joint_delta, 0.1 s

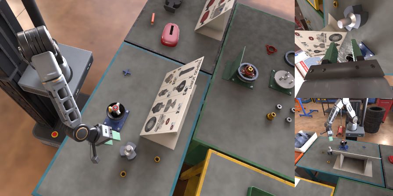R joints 48 25 115 68 43 -39, 454 -264 166, 66 22 -72, -63 -36 -68, 40. Torso joints 524. Base. Camera 582 -511 1150, -3 44 -90, 97 24 9

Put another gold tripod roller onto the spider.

R504524475513504582500 B500500500
